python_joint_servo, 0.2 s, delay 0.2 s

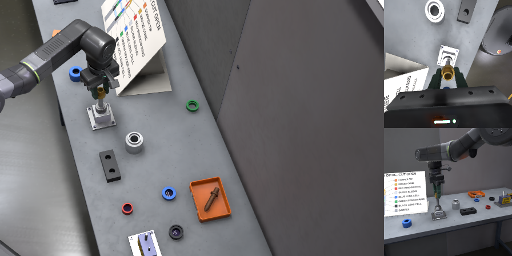R joints -42 47 44 0 90 -76, 576 382 147, 0 0 -100, -88 -47 1, 30. Torso joints 334. Camera 510 -647 1582, 19 51 -84, 98 -18 12
arm.servo_j([-0.738, 0.812, 0.769, 0.002, 1.563, -1.325])
arm.gripper.move(0.030)
torso.move(0.334)

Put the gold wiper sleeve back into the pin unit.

arm.servo_j([-0.738, 0.820, 0.774, 0.002, 1.550, -1.324])
arm.gripper.move(0.000)
